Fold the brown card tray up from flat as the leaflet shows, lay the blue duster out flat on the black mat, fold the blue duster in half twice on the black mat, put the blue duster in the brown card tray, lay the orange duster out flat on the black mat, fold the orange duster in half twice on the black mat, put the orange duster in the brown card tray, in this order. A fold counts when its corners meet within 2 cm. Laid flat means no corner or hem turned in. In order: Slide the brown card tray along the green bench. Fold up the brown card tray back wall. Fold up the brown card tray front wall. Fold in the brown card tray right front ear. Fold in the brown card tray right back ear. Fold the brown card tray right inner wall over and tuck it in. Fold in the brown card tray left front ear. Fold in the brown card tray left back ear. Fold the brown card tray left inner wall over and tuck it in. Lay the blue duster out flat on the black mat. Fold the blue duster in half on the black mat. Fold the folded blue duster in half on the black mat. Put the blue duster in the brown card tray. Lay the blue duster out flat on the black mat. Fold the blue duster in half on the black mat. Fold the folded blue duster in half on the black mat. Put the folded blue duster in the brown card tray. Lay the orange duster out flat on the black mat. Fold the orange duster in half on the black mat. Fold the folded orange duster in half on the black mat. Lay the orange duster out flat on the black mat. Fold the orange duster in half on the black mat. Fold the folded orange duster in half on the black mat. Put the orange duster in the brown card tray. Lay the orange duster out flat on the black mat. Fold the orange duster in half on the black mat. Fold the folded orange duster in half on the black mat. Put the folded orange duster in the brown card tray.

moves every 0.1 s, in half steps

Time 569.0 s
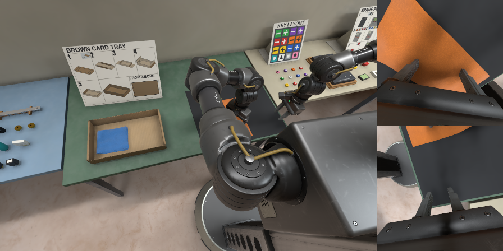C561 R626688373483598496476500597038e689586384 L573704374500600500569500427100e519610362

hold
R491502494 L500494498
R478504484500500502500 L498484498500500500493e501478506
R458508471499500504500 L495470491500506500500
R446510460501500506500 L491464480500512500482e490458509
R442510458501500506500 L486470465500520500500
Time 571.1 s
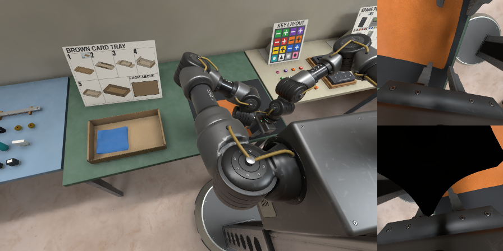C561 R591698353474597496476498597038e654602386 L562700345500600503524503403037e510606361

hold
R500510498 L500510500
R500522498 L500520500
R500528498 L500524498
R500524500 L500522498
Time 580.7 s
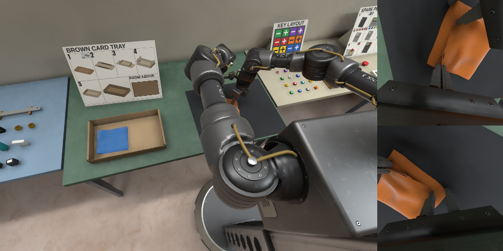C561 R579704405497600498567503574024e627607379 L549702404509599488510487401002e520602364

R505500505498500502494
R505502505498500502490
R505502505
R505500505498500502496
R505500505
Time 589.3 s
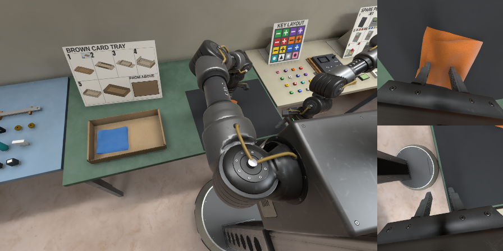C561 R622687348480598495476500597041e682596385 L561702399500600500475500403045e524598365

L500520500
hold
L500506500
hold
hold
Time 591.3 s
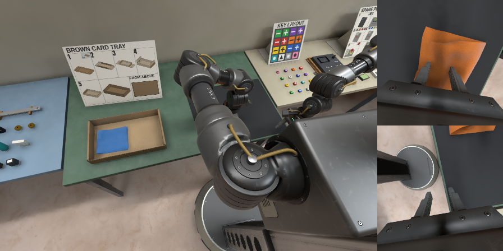C561 R622688348480598495476500597041e683596385 L562704371500600501510501401045e510604361

L499506443498480500500
L499506445498480500500e495514495
L501508443498482500500
L505508444
L509508445
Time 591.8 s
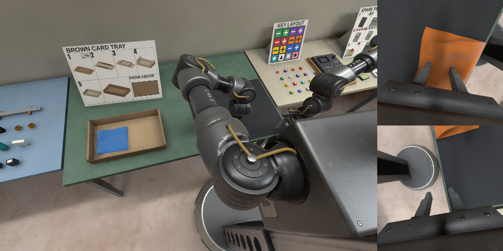C561 R622687348480598495476500597041e682596385 L563704358500600501524501403045e509607360

L510508451
L509508459
L505508468
L504508476
hold
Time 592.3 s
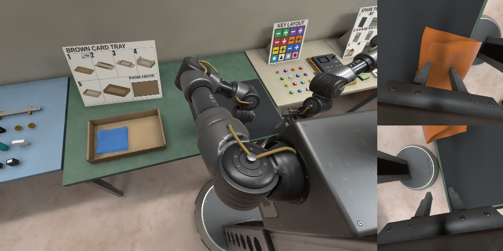C561 R622687348480598495476500597041e682596385 L565704349500600501524501403045e511609360

L499508492
hold
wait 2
L499498496
L499488496
L500472498
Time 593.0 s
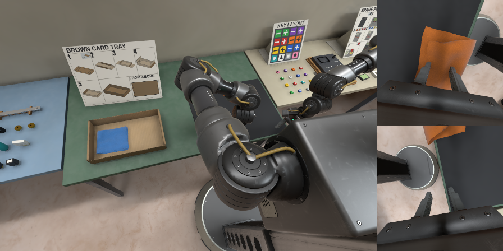C561 R622688348480598495476500597041e682596385 L565703348500600501524501403045e511609360

L502458500498498500510e502462511
L502450500e509442516
L500450500500500500500e513434516
L500466500
hold
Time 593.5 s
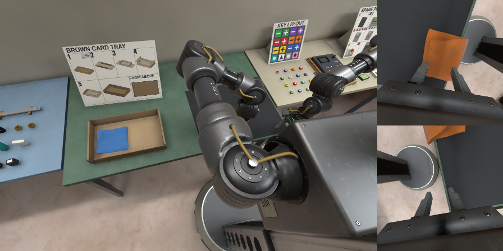C561 R622687348480598495476500597041e682596385 L565693348500600501524501403055e512597363

hold
L498500500
hold
hold
hold
B497500500
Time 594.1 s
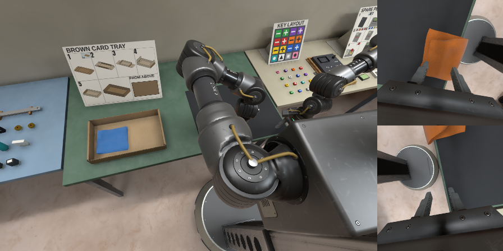C561 R622687348480598495476500597041e682596385 L565693348500600500524500403055e512597363

B488500500
B475500500
B463500500
B452500500
B443500501
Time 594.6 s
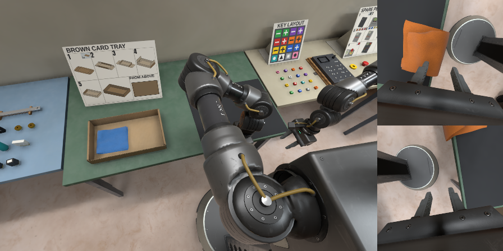C561 R624688334480598495476500597041e685596370 L567693334500600500524500403055e515597349

B438500501
B436500501
B437500500
B440500500
B448500500
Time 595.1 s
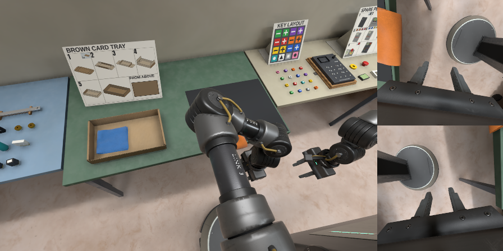C561 R630687301480598496476499597041e690596338 L573692301500600501525501403055e520597316

B457500501
B468500500
B481500500
hold
hold
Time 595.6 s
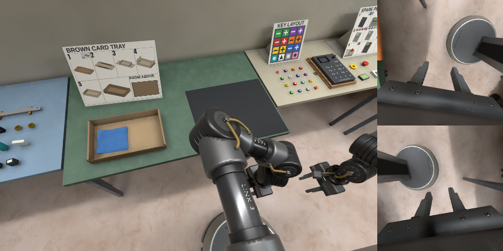C561 R632687286480598496476499597041e693596323 L575692286500600501525501403055e523597301

hold
hold
hold
L498502510508500501500
L497508528515500505505
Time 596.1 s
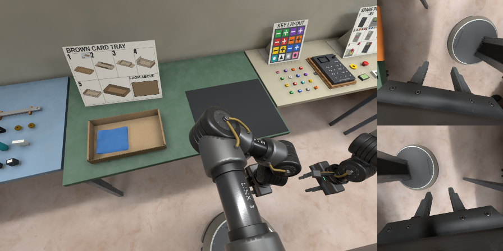C561 R632687287480598496476499597041e693596323 L575693288500600503525504403055e523597302

L496514546525500506500
L494516556531500507500
L494516560535500508500
L493516562537500510500
L493516564539500511500
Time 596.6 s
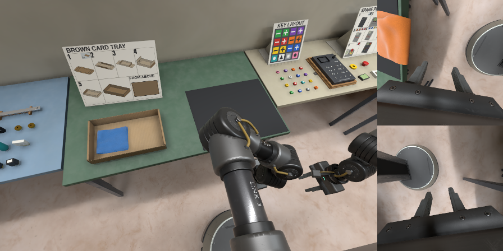C561 R632687287480598495476500597041e693596323 L573697302492595530524531408060e530599303

L493516564537500510500
L493516564537500508504e545518500
L493516562537502508503
L494516560537502508500
L494518560537500510500
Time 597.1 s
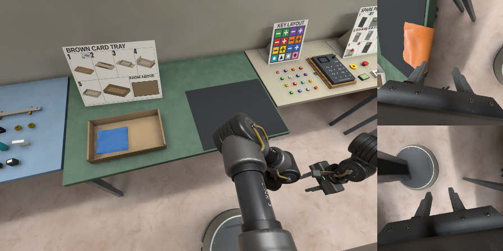C561 R632687287480598495476500597041e692596324 L572701318486580558519559422063e540605302

L492520559539500511500
L492520556537500508500
L494518546531500507500
L496512534523500506500
L499506518514500502505
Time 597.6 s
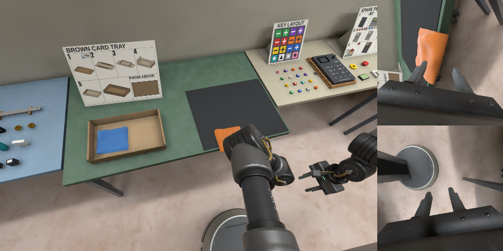C561 R632687287480598495476500597041e692596324 L570705329481562576515578440063e548615299

L499502506506500501500
hold
L500500500500500500497
hold
hold
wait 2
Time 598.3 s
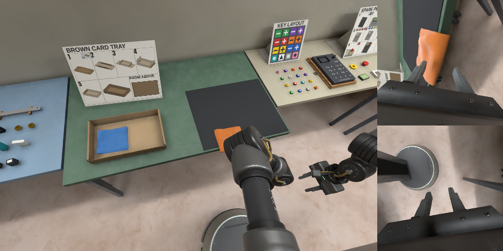C561 R632687287480598495476500597041e693596323 L570705330481561577515579441065e549616299

L496504510500500500505e486502502
L494508521e475498502
L491510531e469494503
L492506537e469490505
L490504537e467492504
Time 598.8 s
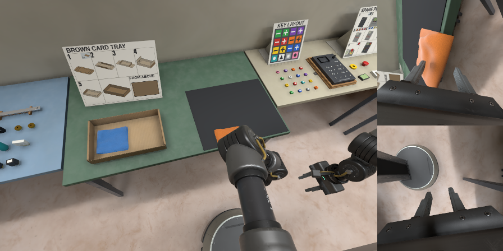C561 R632688287480598495476500597041e693596323 L569707335481561577515579441070e544615299

L492498533e469492503
L494496523
L496494513500502500490e480496501
L497494504
L500494498500500500480e478508496
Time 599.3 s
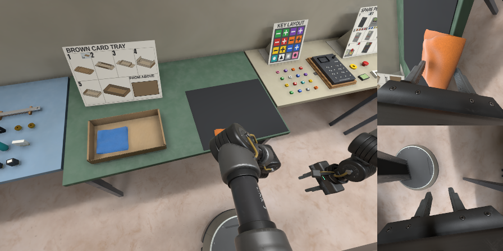C561 R632688287480598495476500597041e693596324 L567706340481561577514579440069e538614300

L503492492
L502490488500500500484e479516492
L504488487
L504488489500500500489
L502488490
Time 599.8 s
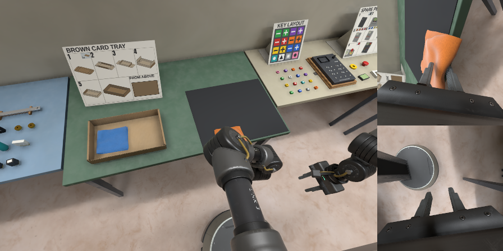C561 R632688287480598495476500597041e693596323 L568704338481561577514579440032e534617298

L499490494500500500489
L501492496
L501496496500500500492
hold
L503504496500500500494
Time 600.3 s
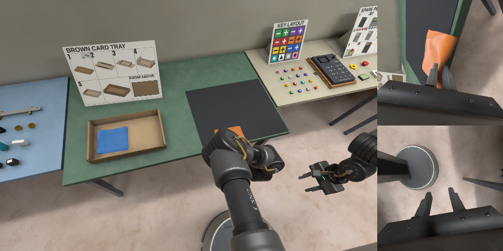C561 R632687287480598495476500597041e693596323 L568702337481562576515579440012e533618298

L503506496500500500494
L503508494500500500494
L501504496500500500494
L501502496500500500494
hold
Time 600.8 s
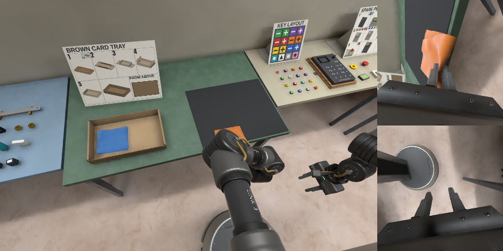C561 R632687287480598495476500597041e693596323 L569703336481562577514579440011e534620297

hold
hold
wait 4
L500494502
L500490502496500499500
L497484504492500497500
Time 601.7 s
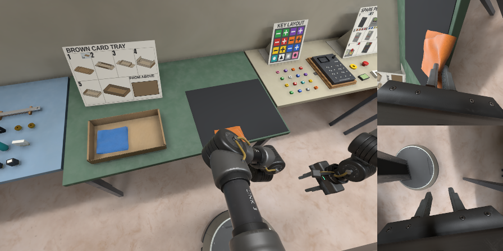C561 R632687287480598495476500597041e693596323 L569702336481563576515578439011e533619297

L497482506489500496500
L497480508487500496500
L499480508486500498500
L499480508484500497500
L499482508484500497500
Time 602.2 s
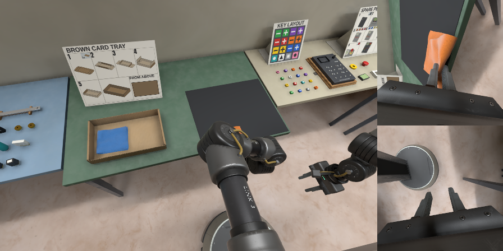C561 R632688287480598495476500597041e693596323 L568697338483572568517570430011e529612300

L498482510485498495500
L497484508485500495500e487468506
L499484506489500496500
L499488504492500497500
L500492502494500499500
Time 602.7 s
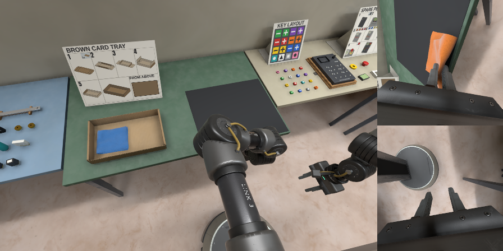C561 R632687287480598495476500597041e692596324 L568694340485578561519563424011e526605301

hold
L500500500500500500500
hold
hold
hold
L500494502496500499500
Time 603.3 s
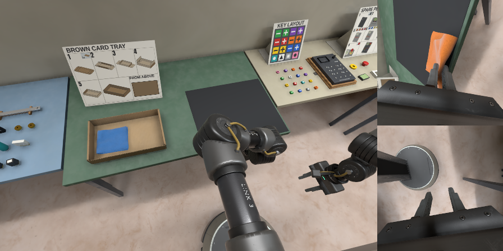C561 R632687287480598495476500597041e692596324 L568694340485579560519562424011e526605301

L499486506492500499500
L496476511487500496500
L495470515483500495500
L495464517481500495500
L495464517479500494500
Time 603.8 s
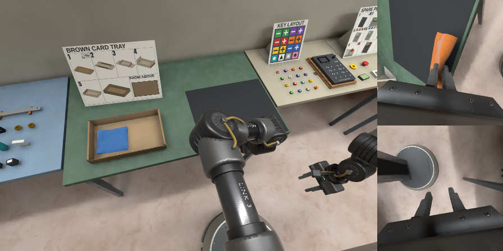C561 R632687287480598495476500597041e692596324 L567688342488585551521552417011e522599301

L495464517479500494500
L493466515481500495500
L493464515481500495500
L493466515480500497500
L493464517480500497500
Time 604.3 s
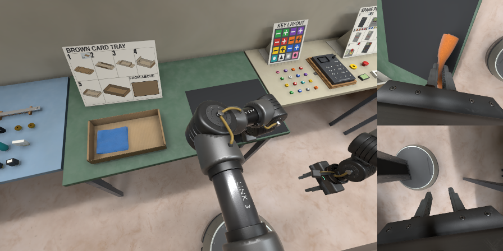C561 R632687287480598495476500597041e692596324 L565679346491593535523536409011e520591302

L493466515481500495500
L491464517481500495500
L491466517481500495500e511466504
L493464515481500495500
L493466515482500497500e528456505
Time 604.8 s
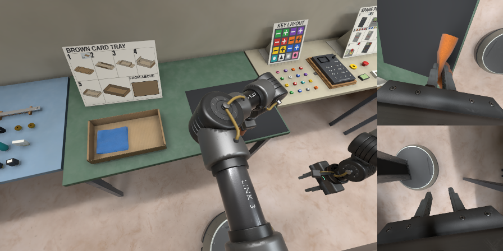C561 R632687287480598495476500597041e692596323 L564671351496598519524519405010e522584302

L496472511484500497495
L496478510488500498495
L497488506494500499495
L498494502498500500500
L498498500
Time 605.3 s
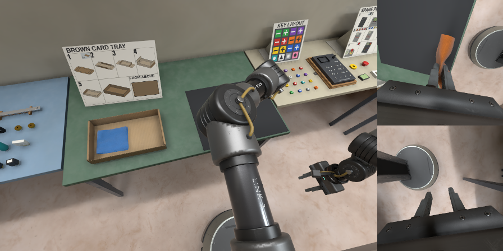C561 R632687287480598495476500597041e692596324 L563666353497599510524511403009e526579303

hold
hold
hold
hold
hold
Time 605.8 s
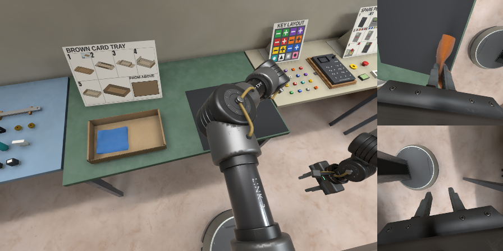C561 R632687287480598495476500597041e692596324 L563666353497599510524511404009e526579303

hold
hold
hold
L500500500
hold
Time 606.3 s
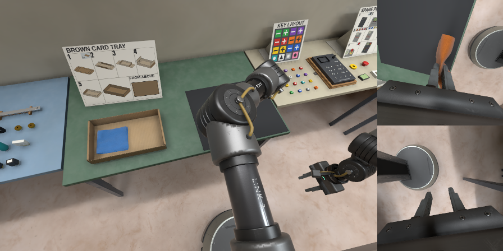C561 R632687287480598495476500597041e692596324 L563666353497599510524511404009e526579303

hold
hold
Le500488498
hold
hold
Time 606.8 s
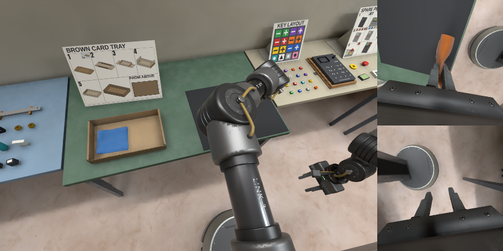C561 R632687287480598495476500597041e692596324 L563666353497599510524511404009e526578303

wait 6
L500500498
L501500496 B502500500
L501500494 B503500500
L501500492 B504500500
L502500490 B504500500
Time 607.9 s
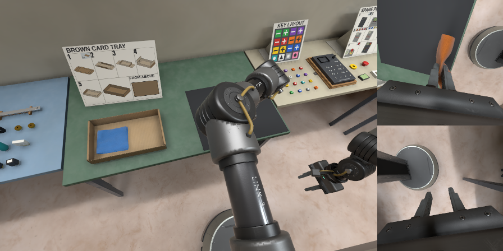C561 R632687288480598495476500597041e692596325 L563666353497599510524511404009e525578304

L502500488 B505500500
L502498486 B507500500
L503500484 B508500500
L503500484 B508500500
L503502480 B508500500
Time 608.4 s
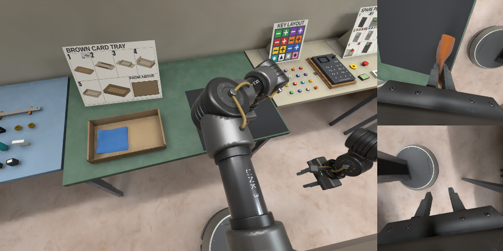C561 R631688292480598495476500597041e692596328 L563666353497599510524511404009e522578307

L504498476 B510500500
L504498476 B511500500
L504500476 B511500500
L504502476e490494498 B512500500
L505500472 B513500500
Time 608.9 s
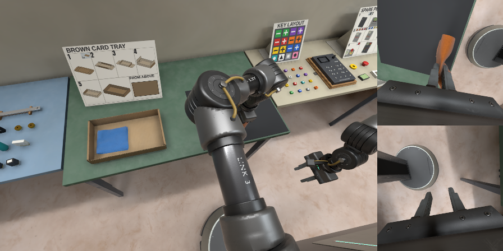C561 R630687297480598495476500597041e691596334 L563666352497599510524511404009e519578312

L505498470 B514500500
L505502468 B514500500
L505500468 B514500500
L505500468 B515500500
L506500466 B516500500
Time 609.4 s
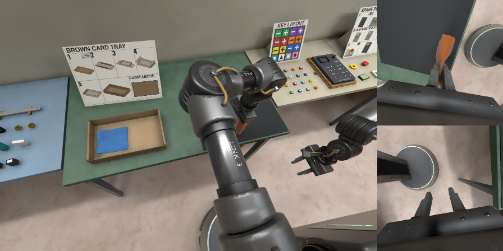C561 R629688305480598495476500597041e690596341 L563666352497599511524511404009e515577319

L506500466 B516500500
L506502465 B516500500
L506500463 B517500500
L506498463 B517500500
L506500463 B517500500
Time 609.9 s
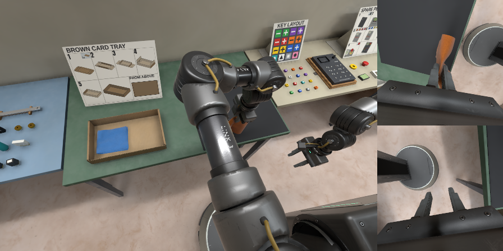C561 R628687312480598495476500597041e688596350 L563666352497599511524511404009e511578327

L506500463 B517500500
L507500461e498494498 B518500500
L506500463 B518500500
L506500463 B518500500
L506496465 B517500500
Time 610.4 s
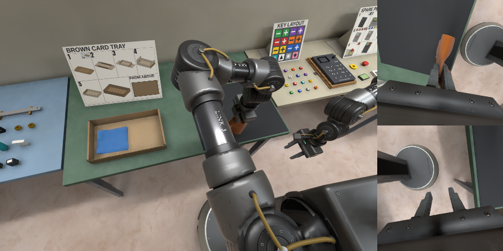C561 R626687323480598495476500597041e686596359 L563666353497599511524511404009e509577336

L507500461 B517500500
L507500461 B518500500
L506500463 B518500500
L506500465 B517500500
L506502465 B516500500
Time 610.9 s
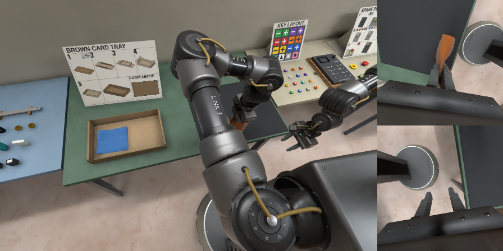C561 R625687331480598495476500597041e685596368 L563666353497599511524511404009e508578346

L506500463 B516500500
L506498465 B516500500
L506498466 B516500500
L505500468 B515500500
L505500468 B515500500
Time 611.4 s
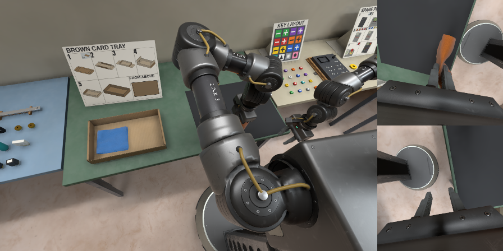C561 R623688340480598495476500597041e683596377 L563666352497599511524511404009e509578355

L505500468 B514500500
L505500470 B514500500
L505500472 B513500500
L504500474 B512500500
L504500474 B511500500
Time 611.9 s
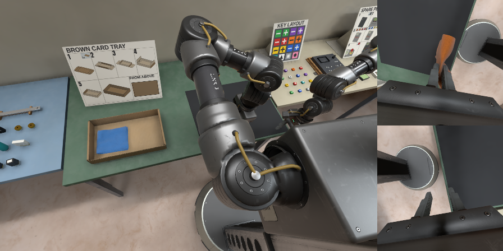C561 R622687347480598495476500597041e682596384 L563666352497599510524511404009e511578363

L504500476 B510500500
L504498478 B510500500
L503500480 B509500500
L503500482 B508500500
L503500484 B507500500
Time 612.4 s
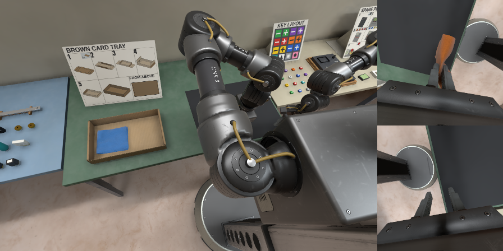C561 R621688352480598495476500597041e681596389 L563666352497599510524511404009e514579368

L503498484 B507500500
L502500486 B506500500
L502500490 B505500500
L501500492 B504500500
L501498492
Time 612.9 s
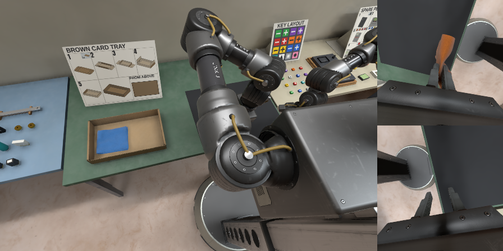C561 R620688355480598495476500597041e681596392 L563666352497599510524511404009e515579371

B502500500
hold
hold
hold
hold
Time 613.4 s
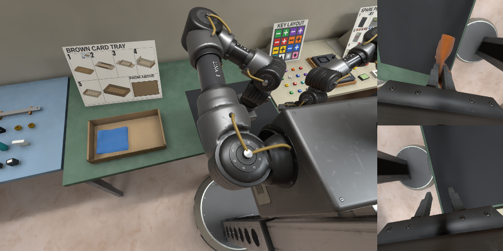C561 R620688356480598495476500597041e681596392 L563666352497599510524511404009e516578372

hold
hold
hold
hold
hold
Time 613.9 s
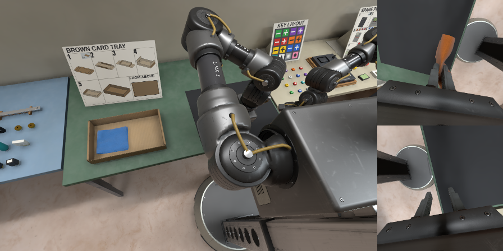C561 R620687356480598495476500597041e681596392 L563666352497599510524511404009e516578372

hold
hold
hold
hold
hold
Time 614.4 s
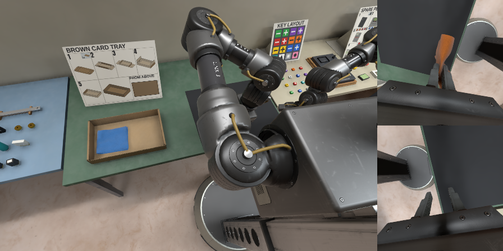C561 R620687356480598495476500597041e681596392 L563666352497599510524511404009e516578372

hold
hold
hold
hold
hold
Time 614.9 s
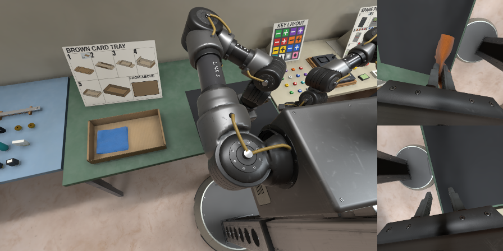C561 R620687356480598495476500597041e681596392 L563666352497599510524511404009e516578372

hold
L492500501500506500500
L484500501500512500500e483484495
L473498503500522500500e471472493
L466498506498528500500e461464489
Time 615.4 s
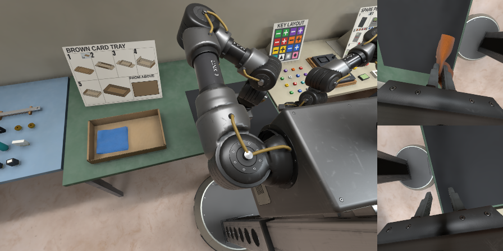C561 R620688356480598495476500597041e681596392 L560666353498599511516511402009e513576371

L462498510498530500500e454464486
L460500509498530502500e454466482
L460498507500530502500e457470480
L462498508500530500500
L462498508498530500500
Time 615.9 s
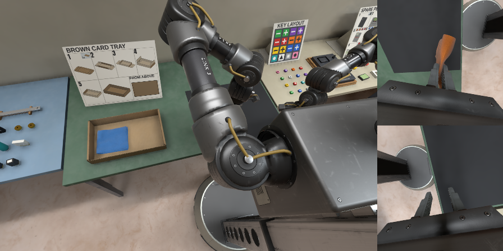C561 R620687356480598495476500597041e680596392 L550666355500600510488510401009e501569367

L460500507498530500500
L460500509500530502500e447500479
L462500510500530502500
L464498508500530502500
L462498508500530500500
